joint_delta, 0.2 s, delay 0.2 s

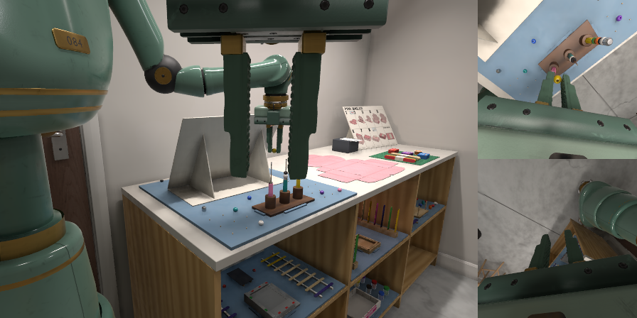R joints 23 6 -19 99 119 164 34, 417 -168 1102, 0 0 -100, -100 -8 0, 26. L joints 13 13 19 81 42 -117 103, 386 452 991, 0 10 -99, 100 -8 -1, 14. Torso joints 596. Base. Camera 430 -345 1142, -18 96 -23, 98 18 0

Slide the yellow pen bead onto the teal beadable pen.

R500501500500500501500500 L564537473385477576464497 B500500500
